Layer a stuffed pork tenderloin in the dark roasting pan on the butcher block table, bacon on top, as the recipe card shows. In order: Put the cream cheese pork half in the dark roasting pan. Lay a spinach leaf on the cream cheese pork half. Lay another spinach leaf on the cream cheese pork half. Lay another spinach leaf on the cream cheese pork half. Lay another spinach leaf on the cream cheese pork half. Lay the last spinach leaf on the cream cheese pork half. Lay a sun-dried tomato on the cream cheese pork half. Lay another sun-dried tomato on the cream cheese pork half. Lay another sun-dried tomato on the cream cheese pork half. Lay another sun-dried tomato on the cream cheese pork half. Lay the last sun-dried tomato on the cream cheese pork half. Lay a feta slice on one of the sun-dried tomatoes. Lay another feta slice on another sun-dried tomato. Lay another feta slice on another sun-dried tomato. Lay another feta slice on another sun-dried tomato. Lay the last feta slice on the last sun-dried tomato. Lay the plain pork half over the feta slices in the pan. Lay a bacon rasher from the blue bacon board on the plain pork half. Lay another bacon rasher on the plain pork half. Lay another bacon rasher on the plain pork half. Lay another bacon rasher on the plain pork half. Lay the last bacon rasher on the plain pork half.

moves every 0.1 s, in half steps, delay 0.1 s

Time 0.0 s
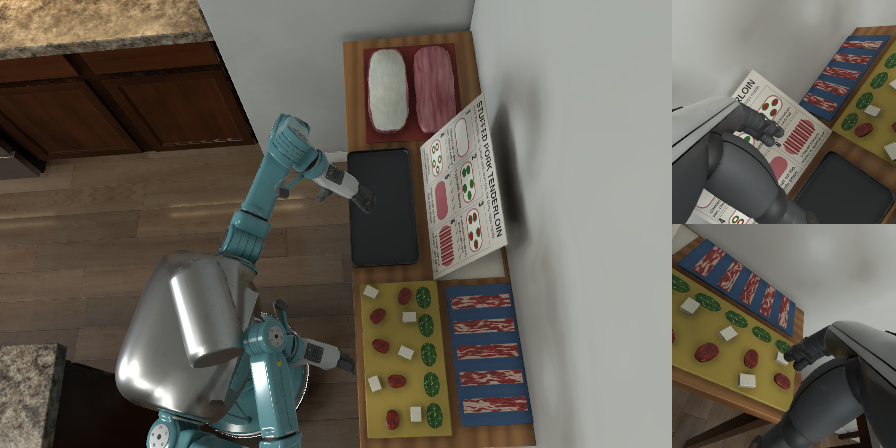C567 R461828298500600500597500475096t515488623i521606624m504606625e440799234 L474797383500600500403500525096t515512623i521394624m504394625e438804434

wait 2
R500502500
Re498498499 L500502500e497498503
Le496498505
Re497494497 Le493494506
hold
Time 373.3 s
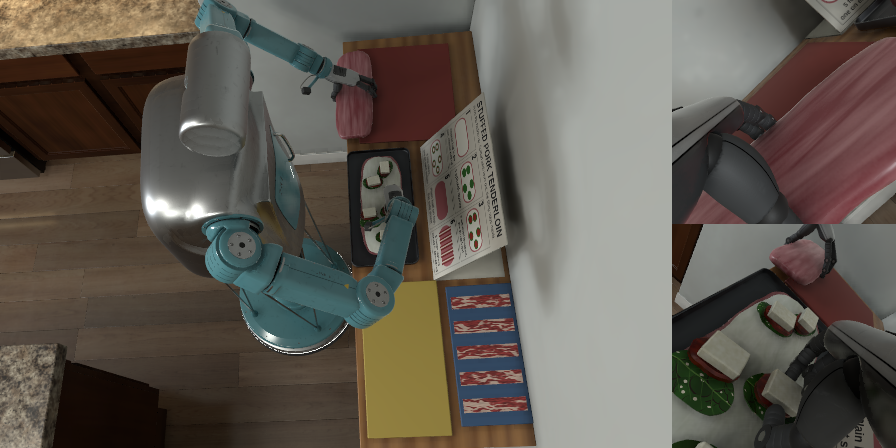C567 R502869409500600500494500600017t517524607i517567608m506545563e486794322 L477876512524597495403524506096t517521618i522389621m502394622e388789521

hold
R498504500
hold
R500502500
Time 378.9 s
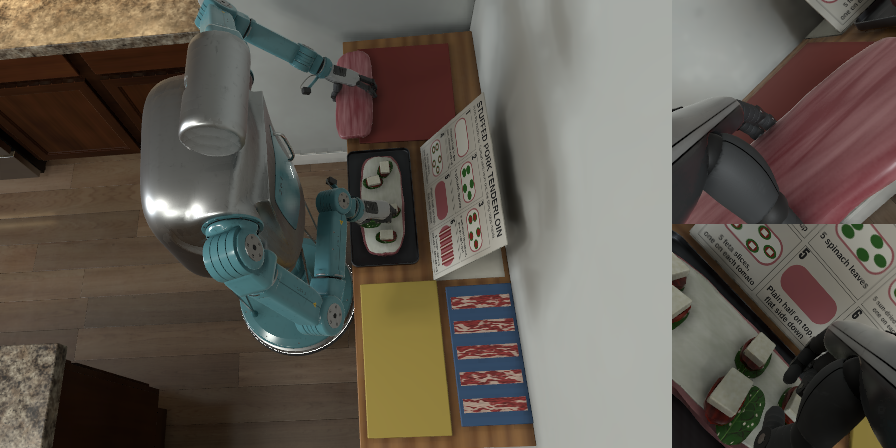C567 R491863398500600500599500512018t516521607i517565608m506543575e457820322 L477876512524597495403524506096t517521618i522389621m502394622e388789521

Ri501495500
Ri500495500
Ri500495500
Ri500495500
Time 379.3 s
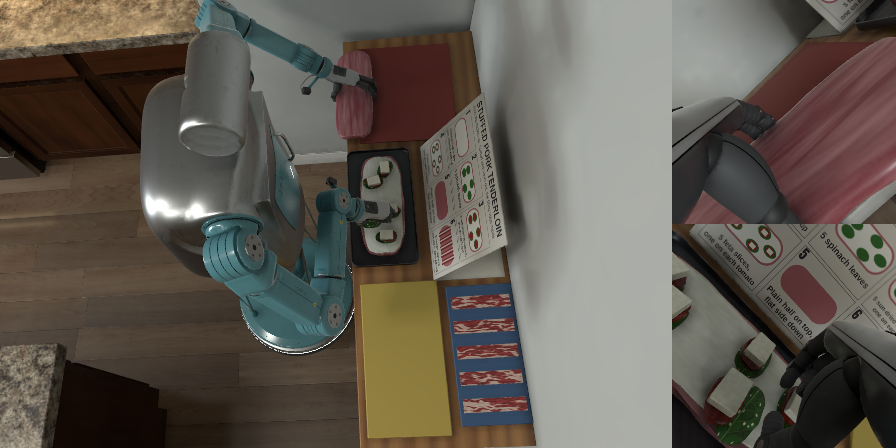C567 R491863398500600500599500512017t516519607i518559608m506543575e457820322 L477876512524597495403524506096t517521618i522389621m502394622e388789521

Ri501495500
Ri501495499
Rt500502499i500499499m500500499
Rt501505499i501497498m500500498
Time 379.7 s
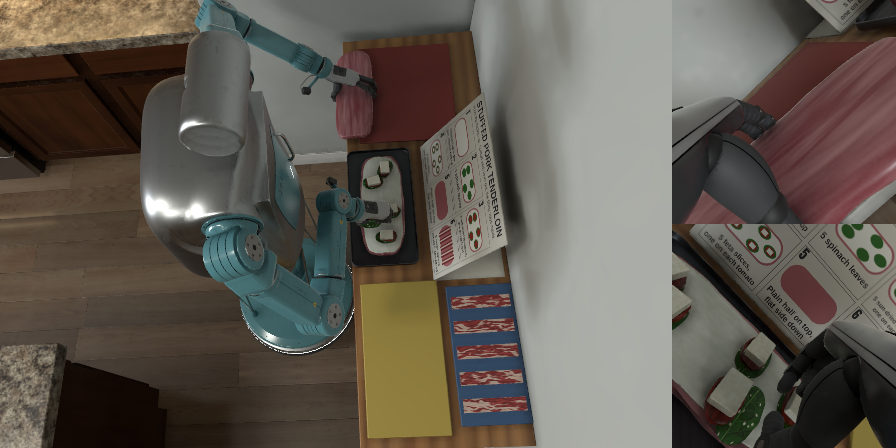C567 R491863398500600500599500512014t516519607i519553608m507543574e457820322 L477876512524597495403524506096t517521618i522389621m502394622e388789521

Ri500498500m500501500
Rt501505500m500500501
Rt501505500
Rt501505500
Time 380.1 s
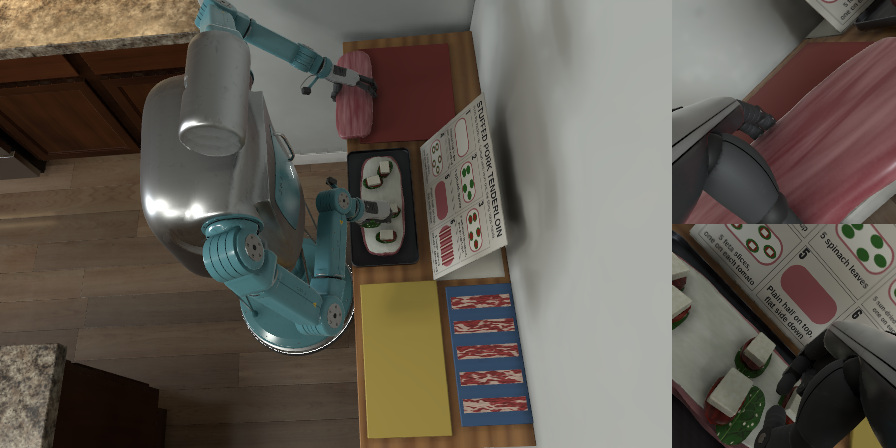C567 R491863398500600500599500512007t517525606i519551608m507543574e457820322 L477876512524597495403524506096t517521618i522389621m502394622e388789521

Rt500505500
Rt500505500
Rt500505500
Rt500505500
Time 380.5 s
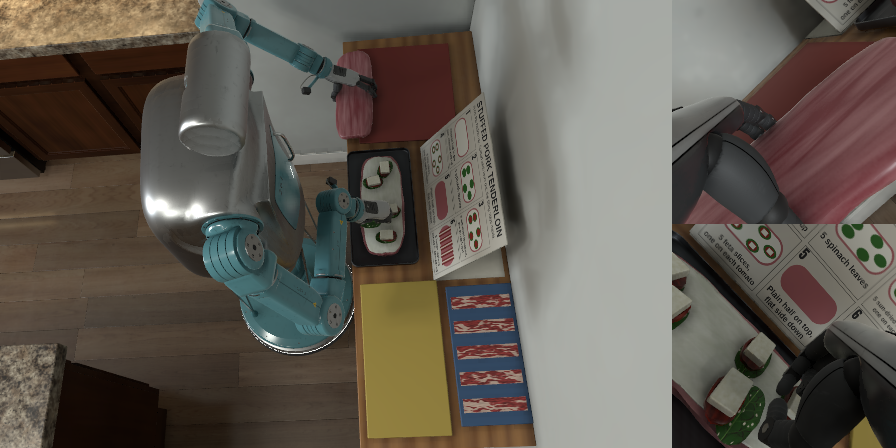C567 R491863398500600500599500512001t518531606i519551608m507543574e457820322 L477876512524597495403524506096t517521618i522389621m502394622e388789521

Rt500505500
Rt500505500
Rt500505500
R498502500t500505500
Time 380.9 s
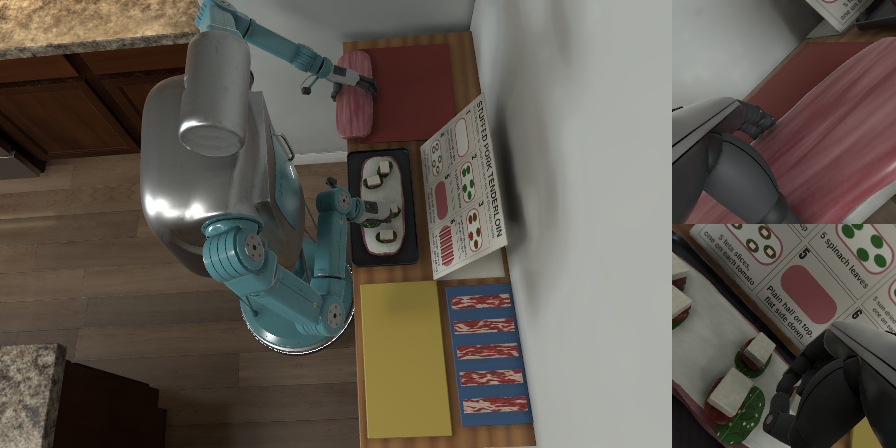C567 R491863398500600500599500512000t518538607i519551608m507543574e457820322 L477876512524597495403524506096t517521618i522389621m502394622e388789521

R496514502t500505500
R494528502t500501499i500498499
R496534502t501503497i501495497m500500498
R498534502t501505496i501493496m500500497
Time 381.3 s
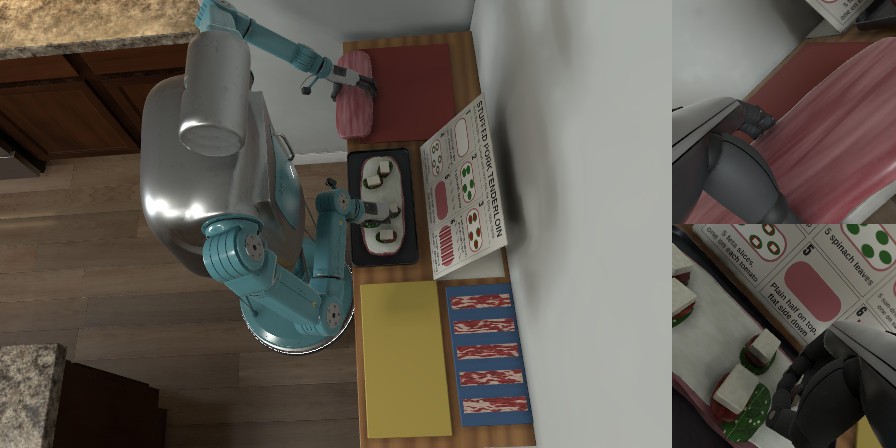C567 R490867398500600500599500512000t517540607i519552608m507543574e455821322 L477876512524597495403524506096t517521618i522389621m502394622e388789521

R498526500m500500497e498502500
R500518500m500500497e502500498
R504508498m500500497
R508502496m500500497
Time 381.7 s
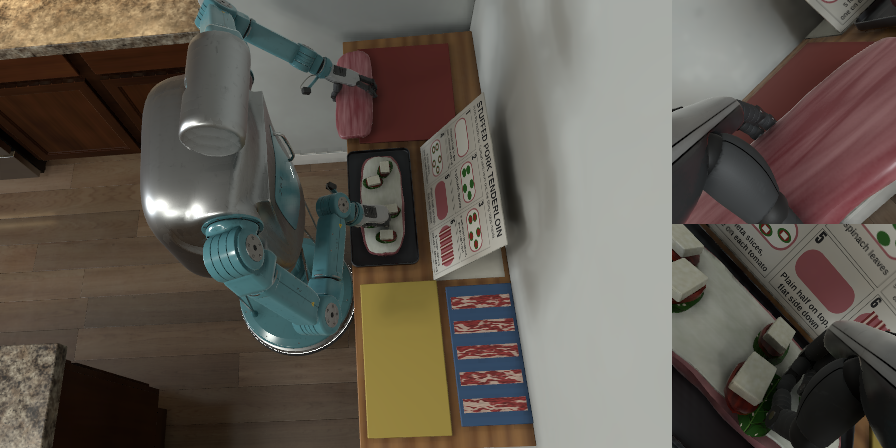C567 R490872399500600500599500512000t518540606i519550607m507543570e455821322 L477876512524597495403524506096t516521618i522389621m502394622e388789521

R512500494m500500497
R514500496m500500497
R514498496m500500497
R512498496m500500497
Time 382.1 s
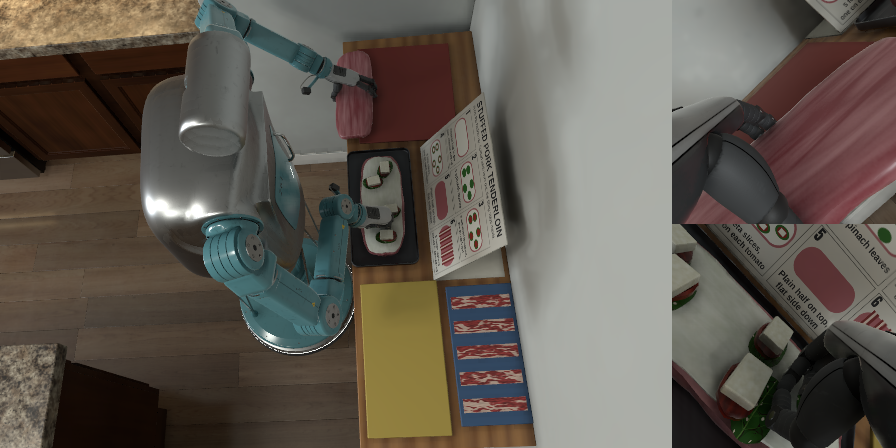C567 R493872398500600500599500513000t518540606i519550607m507543567e456820322 L477876512524597495403524506096t517521618i522389621m502394622e388789521

R506496496m500500497
R502492498m500501498
R500482500
R500472500m500501499
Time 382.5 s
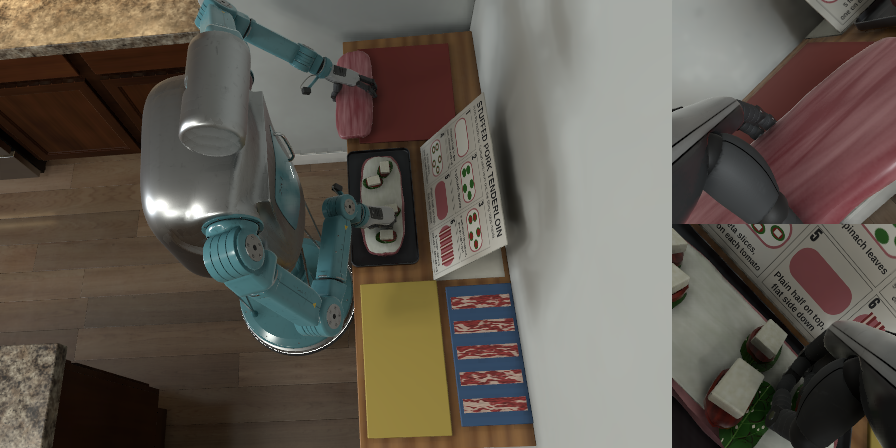C567 R494870397500600500599500512000t518540606i519550607m507544563e457820321 L477876512524597495403524506096t517521618i522389621m502394622e388789521

R500466498
R500468498
R498480500
hold
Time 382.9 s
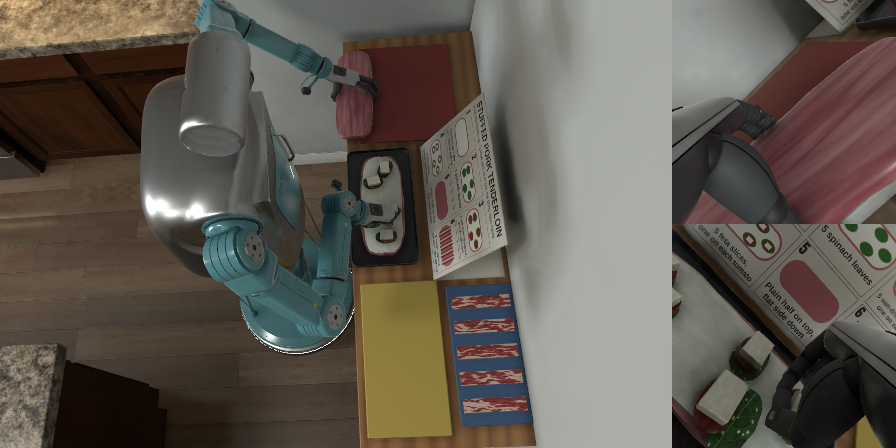C567 R494864397500600500599500512000t518540606i519550607m507545563e458819321 L477876512524597495403524506096t516521618i522389621m502394622e388789521

hold
R500500498
hold
R492508502
R484516504
R480522506e492504504
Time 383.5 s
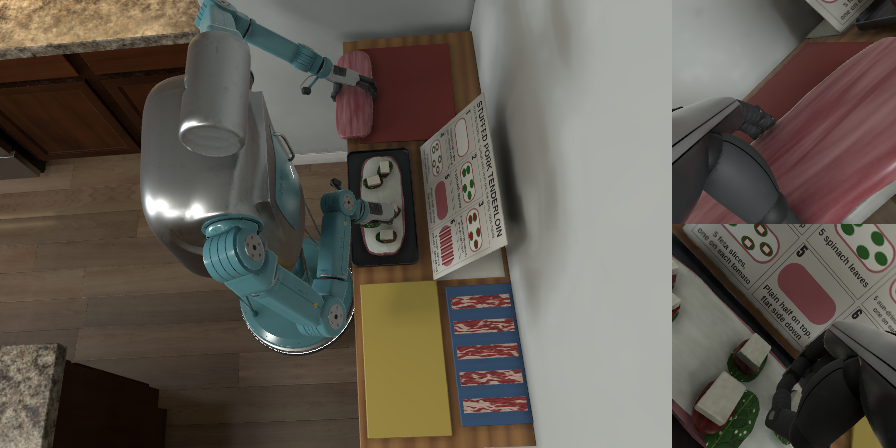C567 R493864397500600500599500512000t518540606i519550607m507545563e458820321 L477876512524597495403524506096t516521618i522389621m502394622e388789521

R482524506e492504502
R490524504e492504502
R496526500e492504500
R500520498e496502500
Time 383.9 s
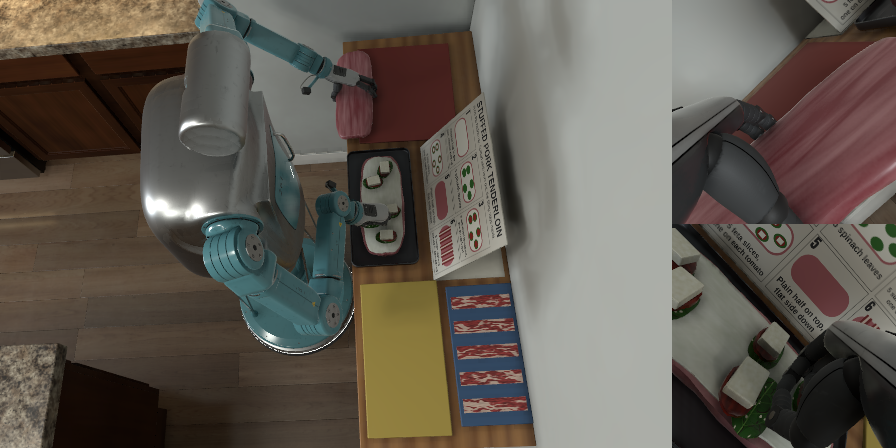C567 R490870398500600500599500512000t518540606i519550607m507545563e455821322 L477876512524597495403524506096t517521618i522389621m502394622e388789521

R500514500
R500506500
R502502500
R506502498
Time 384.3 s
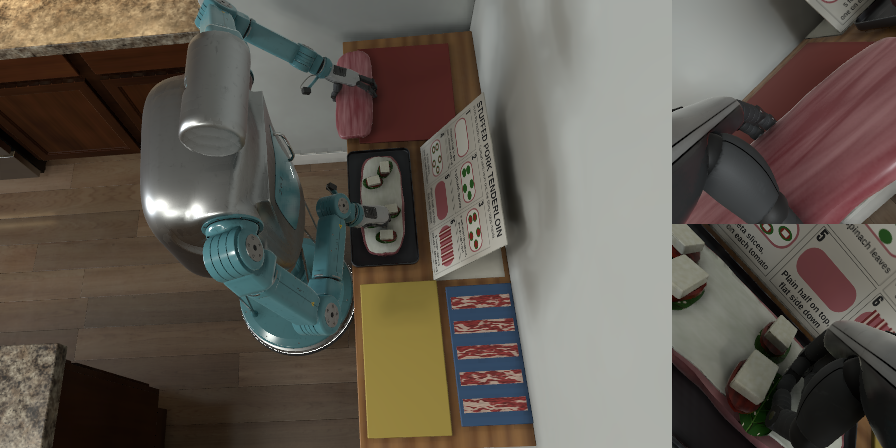C567 R490872398500600500599500512000t518540606i519550607m507545563e455821322 L477876512524597495403524506096t517521618i522389621m502394622e388789521

R510502496
R512502494
R514502494
R514502494
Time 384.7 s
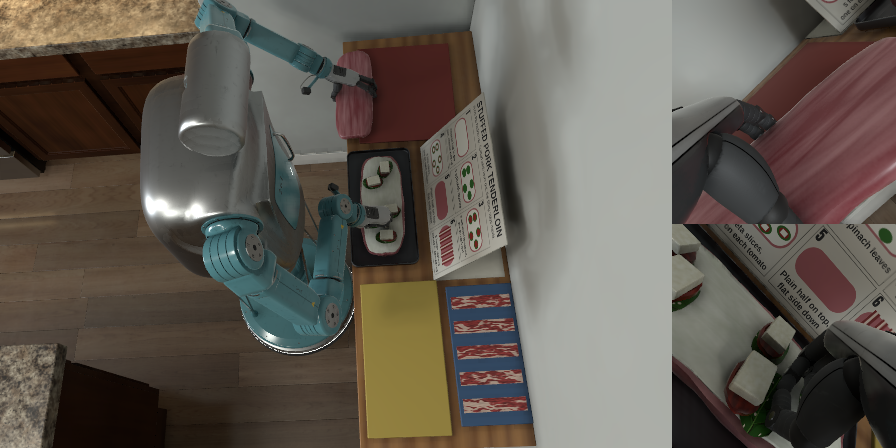C567 R492872398500600500599500513000t518540606i519550607m507545563e456820322 L477876512524597495403524506096t516521618i522389621m502394622e388789521

R512502494
R506498496
R502494498
R502482498
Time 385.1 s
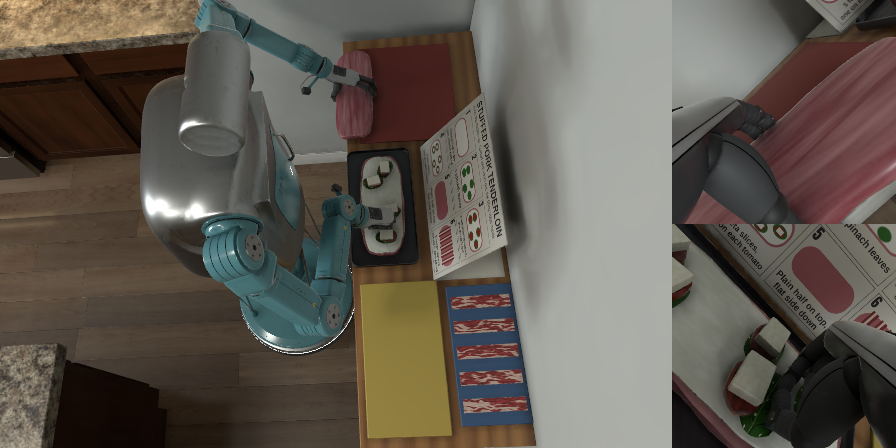C567 R493872397500600500599500513000t518540606i519550607m507545563e456820321 L477876512524597495403524506096t516521618i522389621m502394622e388789521

R500470498
R500466500
R500468500
R500478500
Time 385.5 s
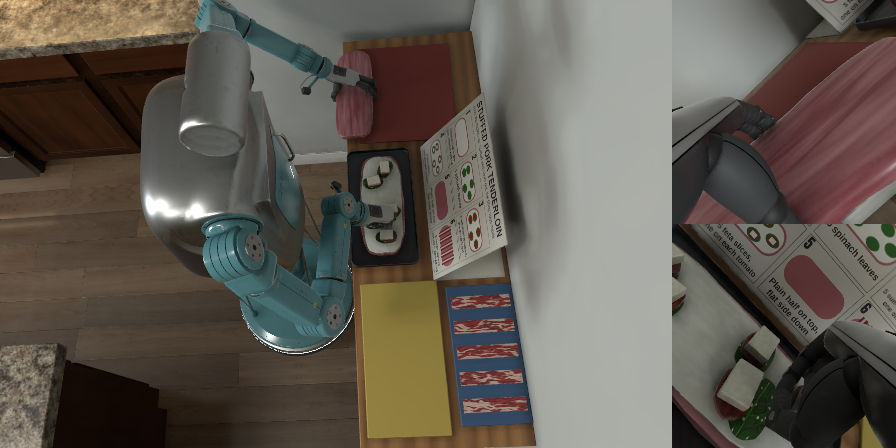C567 R494866397500600500599500513000t518540606i519550607m507545563e458819321 L477876512524597495403524506096t517521618i522389621m502394622e388789521

hold
hold
hold
R496496508500492498500t500503498i500498498m500500501
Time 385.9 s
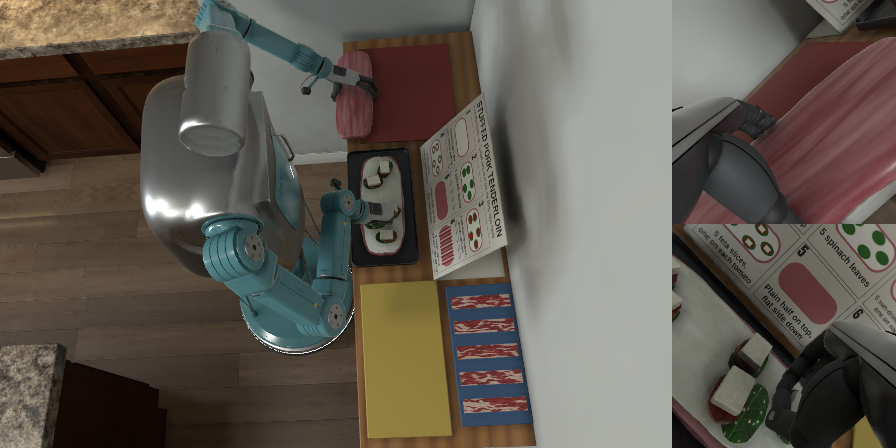C567 R494864397500600500599500512000t518540606i519550607m507545563e458819321 L477876512524597495403524506096t516521618i522389621m502394622e388789521

R490492516500482498500t499494501i499509501m499499505e514492498
R486494522500474500500t497484501i497521501m499499510
R486498524500468500500t498481500i497523500m500500506
R484498528500466500500t499485501i498516500m500500503
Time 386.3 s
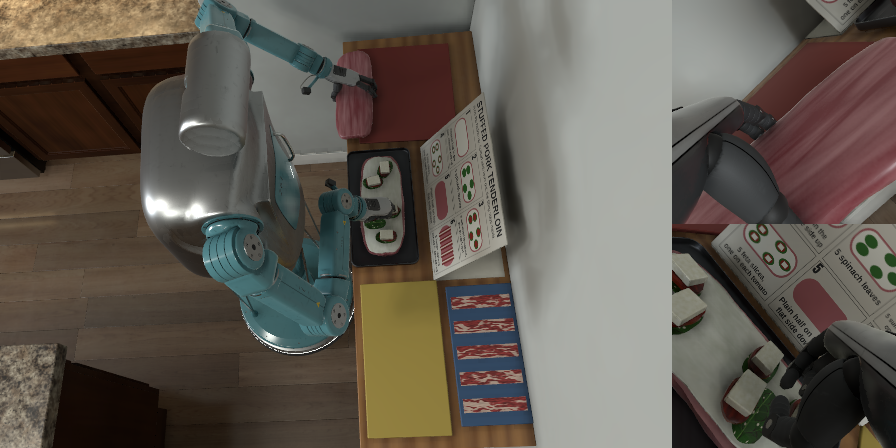C567 R491863402501600500595500530015t515527607i517568608m506544571e461818321 L477876512524597495403524506096t516521618i522389621m502394622e388789521

R486498526502466500500t500491501m500500504
R490500518502466502500t501496500
R498500506500464500500
R500500500500454500500
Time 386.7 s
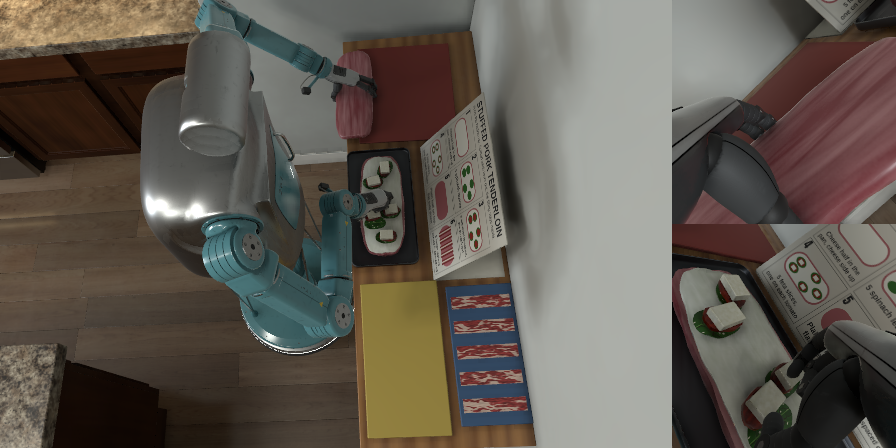C567 R489863406501600500585500553026t516518607i516575608m506544574e464815319 L477876512524597495403524506096t516521618i522389621m502394622e388789521

R500500498500442500500e539458465
R500500498500436502500
R500500498500434502500
R500498500502434502500
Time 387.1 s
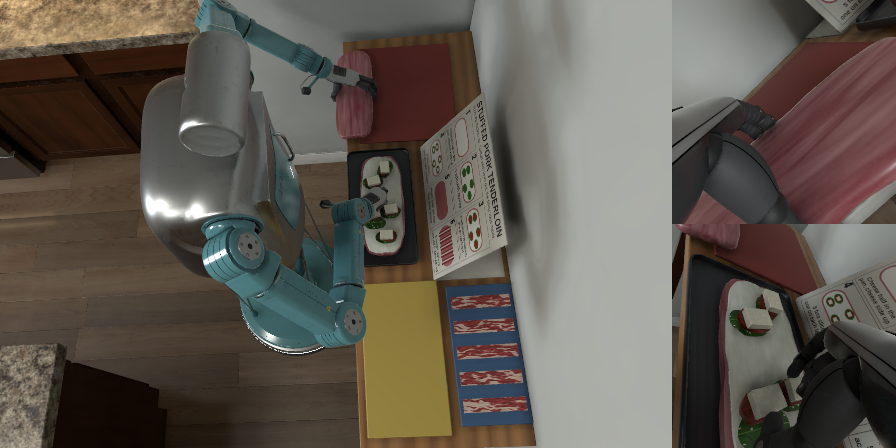C567 R489863405500600499558500581026t516518607i516575608m506544575e470808314 L477876512524597495403524506096t516521618i522389621m502394622e388789521

R500500500502434502500
R500500498500434502500
R500500500500436500500
R502498500500446500500
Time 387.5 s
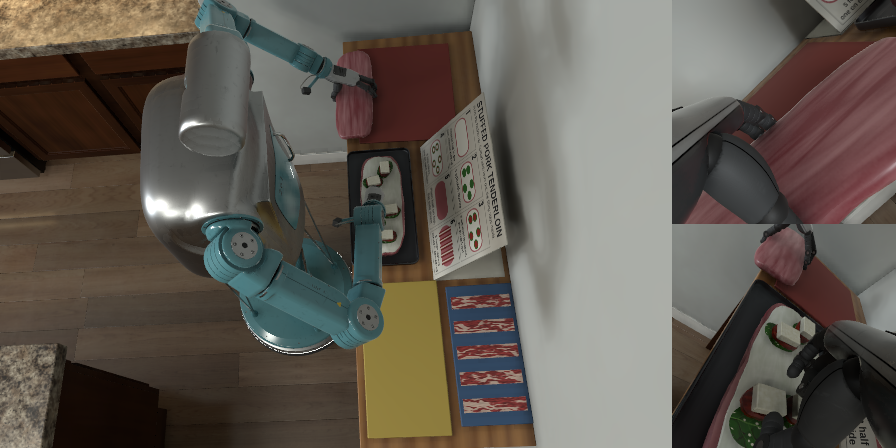C567 R489863405501600500508500600027t516518607i516575608m506544575e482794313 L477876512524597495403524506096t516521618i522389621m502394622e388789521

R502498500500462502500e534458521
R502500500500480502500
R500500500
hold
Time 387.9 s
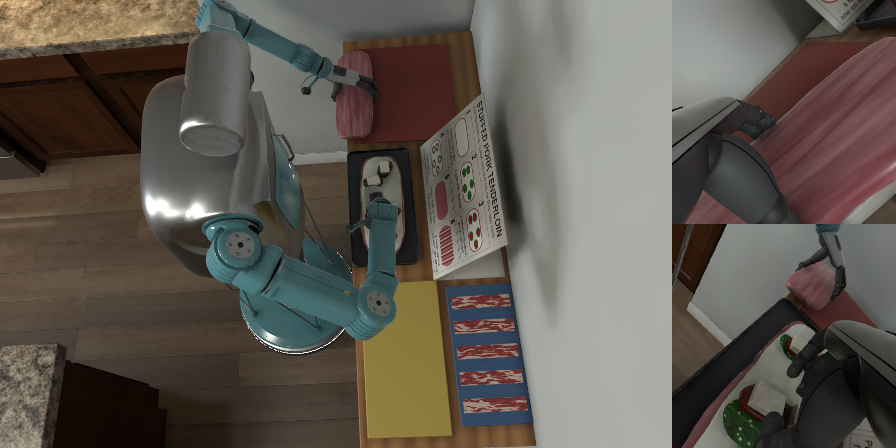C567 R489863406500600500490500599027t516518607i516575608m506544575e487789315 L477876512524597495403524506096t516521618i522389621m502394622e388789521

R500500498500500500500
R500500498
R500502500
R500516500500494500500
R500530500500490500500
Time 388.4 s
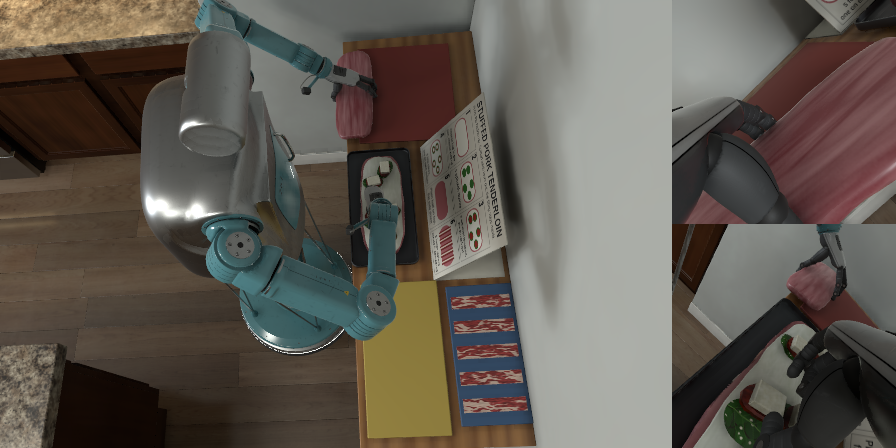C567 R489864406500600500488500599027t516518607i516575608m506544575e487789316 L477876512524597495403524506096t517521618i522389621m502394622e388789521

R500534500500492500500
R498530500
R498524500
R500516500
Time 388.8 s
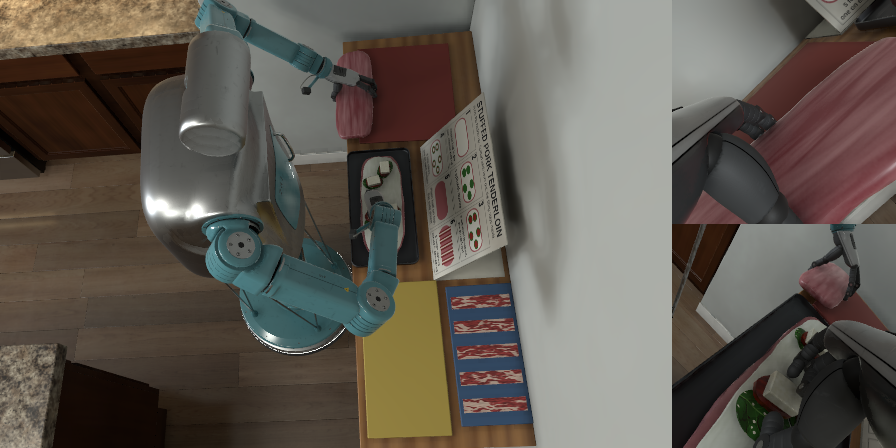C567 R489870406500600500484500599027t516518607i516575608m506544575e486792318 L477876512524597495403524506096t517521618i522389621m502394622e388789521

hold
hold
hold
hold
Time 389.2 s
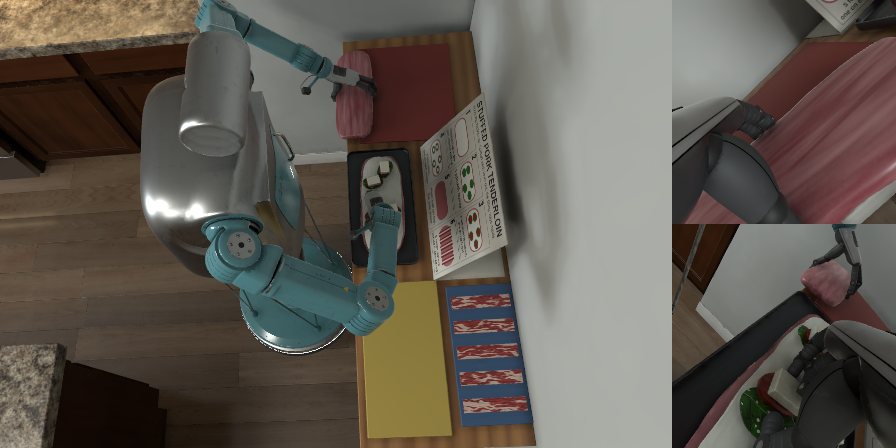C567 R489871406500600500485500599026t516518607i516575608m506544574e486792318 L477876512524597495403524506096t517521618i522389621m502394622e388789521

hold
Rt501505500i501495500
hold
Rt500504500i500495500
Ri501495500
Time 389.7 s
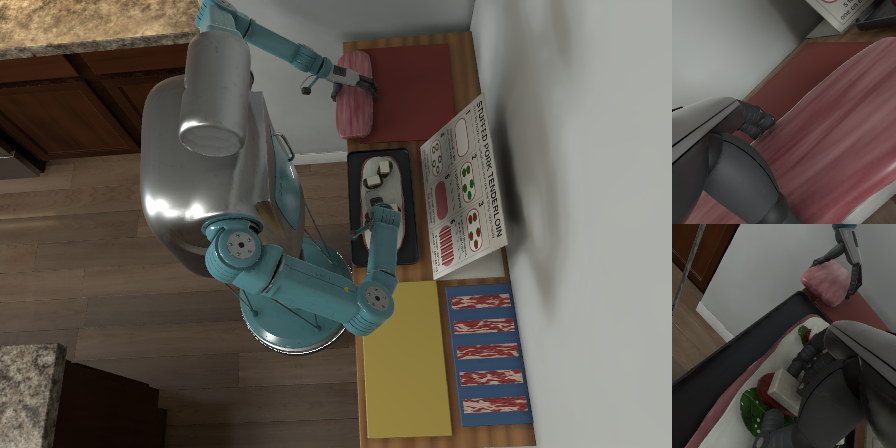C567 R489871406500600500485500599020t517522607i517571608m506544574e486792318 L477876512524597495403524506096t517521618i522389621m502394622e388789521

Ri501495500
Rt500502500i500495500
Rt500499499i500499499
Rt500502499i500498499m500500499
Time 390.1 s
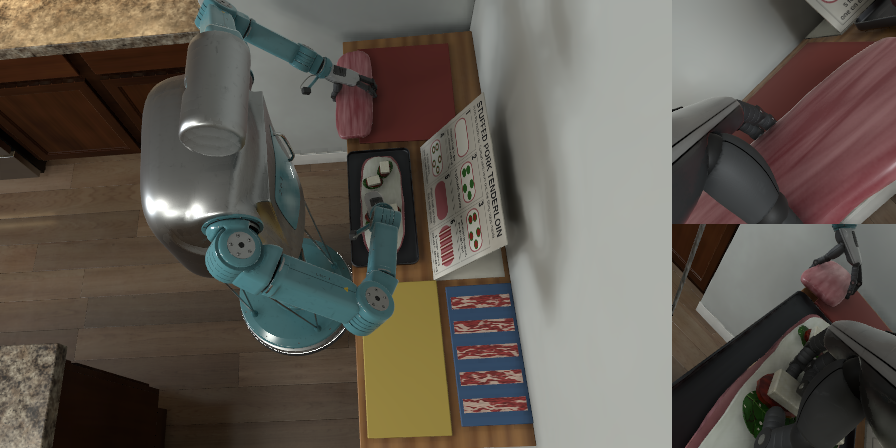C567 R489871406500600500485500599017t517523607i517567608m506544574e486792318 L477876512524597495403524506096t517521618i522389621m502394622e388789521

R500502500t500503499i500497498m500500497
Rm500500497
Rt500503499i501495499m500500497
Rt500503499m500500497
